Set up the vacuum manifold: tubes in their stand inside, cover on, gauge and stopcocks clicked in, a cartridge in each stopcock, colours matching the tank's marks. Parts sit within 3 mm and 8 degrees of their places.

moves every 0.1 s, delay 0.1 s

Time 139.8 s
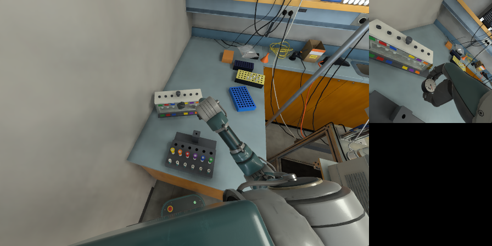C559 R525641353501600505515495599034t515523624i524572626m506572625r490541557l479540552e571628267 E487558

R514488551500492500500m500493498l500501499
R514492551501492501500t501518496i499491498m500491497r500501499
R514496552501492501500t503527492i498487497m500487496
R514503551501492500500t503531490i498485496m500485495
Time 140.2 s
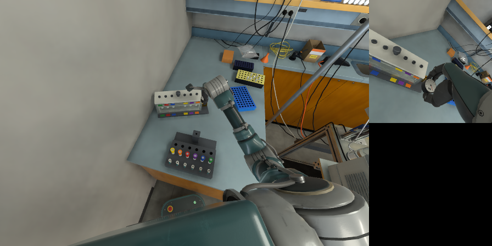C559 R531637377500600504503496600034t515523624i524572625m506572625r490542556l478542551e571619284 E487558

R513510550501492500500r499501500
R512521546500493500500t503529490
R510531539501494500500t503528491m500486495
R507536528501495500500
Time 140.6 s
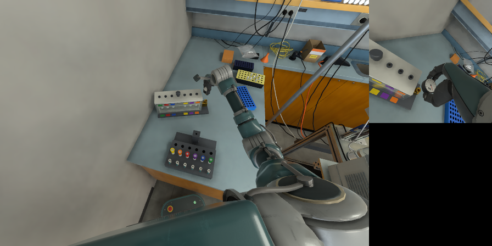C559 R536643395499600503494497600034t515523624i524572625m506572625r490543556l478542551e569614292 E487558

R504534515501496500500t502526492i498487497m500487496
R501526506t502525493m499488496
R499518501t502523493i499488497
R499509499t502522494i499489498m500489497
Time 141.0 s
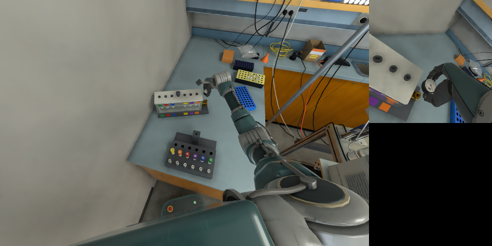C559 R538655402498600503489496599034t515523624i524572625m506572625r489543556l478542551e565612296 E487558

R499504498
R499501498
Rt502521495
hold
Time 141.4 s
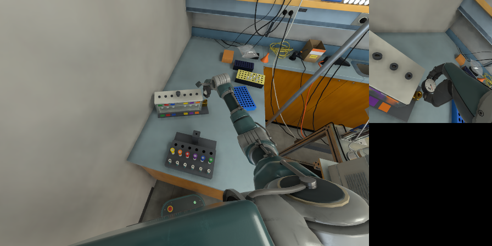C559 R538657402499600504489496599034t515523624i524572625m506572625r489543556l478542551e565613296 E487558

Rt502520495m499490497
Ri498490498
Rt502520495m500491497
hold
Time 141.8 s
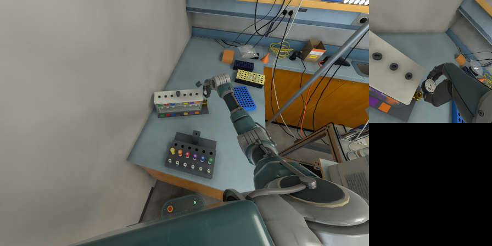C559 R538657402499600504489496599034t515522624i524572625m506572625r489543556l478542551e565613296 E487558

hold
Rt502521495m500490497
R499498498
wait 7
R500502489500500501500
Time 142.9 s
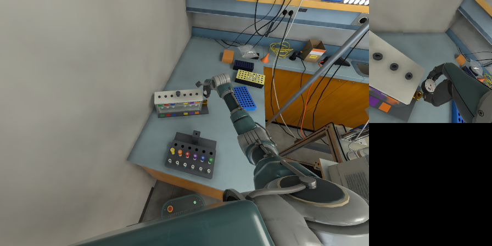C559 R538657402499600504489496599034t516522624i523572625m506572625r489543556l478542551e565613296 E487558

R501505482500500502500
R501507484500500502500
R500506493
R499506499
